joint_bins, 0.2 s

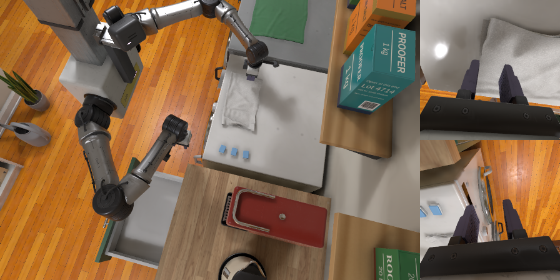R joints 113 53 -102 130 104 -87 -15, 385 -212 973, 0 0 -100, -100 0 0, 40. L joints 96 37 -98 81 95 -87 -135, 613 236 903, 0 1 -100, 2 -100 -2, 34. Torso joints 369. Base. Camera 598 -535 2036, -8 32 -94, 97 24 0

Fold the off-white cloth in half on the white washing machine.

128 128 128 128 128 128 128 108 131 137 128 145 129 128 135 91 128 128 128 128
